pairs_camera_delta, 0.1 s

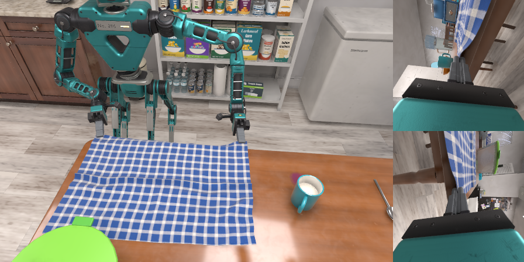R -412 17 1073, 22 86 -46, 7 -49 -87, 2. L 188 44 1048, 0 74 -68, 0 68 74, 2. Camera 761, 1 -72 -69

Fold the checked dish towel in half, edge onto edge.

R: position x=+0 y=-3 z=-3 rotation rx=+0.5 ry=+0.2 rz=+0.2 grip=-2 | L: position x=+0 y=-3 z=-3 rotation rx=+1.0 ry=+0.0 rz=+0.0 grip=-2
